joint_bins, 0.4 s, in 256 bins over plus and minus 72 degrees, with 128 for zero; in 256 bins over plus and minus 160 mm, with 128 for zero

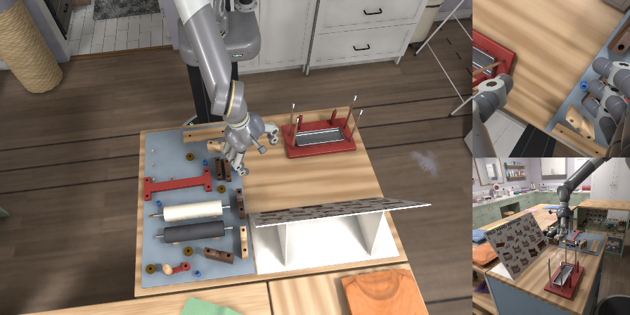R joints 21 29 29 108 -12 56 55, 564 95 154, -5 27 -96, 38 -89 -26, 98, tips 0 -62 176, 30 59 178, 0 59 178, -30 60 178. Torso joints 806. Base. Camera 1158 -5 1055, -54 4 -84, 13 99 -4

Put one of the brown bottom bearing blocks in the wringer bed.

131 132 118 122 143 136 154 165 128 128 128 128 128 128 128 128 128 128 128 128 128 128 128 128
